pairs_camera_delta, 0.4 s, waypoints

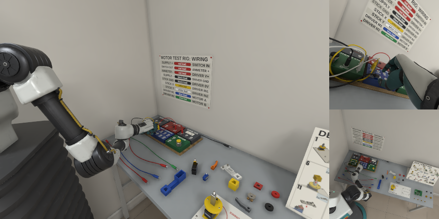R -68 133 986, 47 53 70, 66 -74 11, 11, tips 15 28 125, 15 65 125, 7 44 74, -10 40 66, -21 39 60. Base. Camera 580, -7 -91 -41

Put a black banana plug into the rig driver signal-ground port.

position x=-7 y=+4 z=-1 rotation rx=+1.5 ry=+0.0 rz=-11.7 grip=-1 thumb thumb_x=+0 thumb_y=-1 thumb_z=+0 index index_x=+0 index_y=+0 index_z=+0 middle middle_x=+0 middle_y=+0 middle_z=+0 ring ring_x=+0 ring_y=+0 ring_z=+0 little little_x=+0 little_y=+0 little_z=+0 | base forward=+0 left=+0 turn_left=+0.0
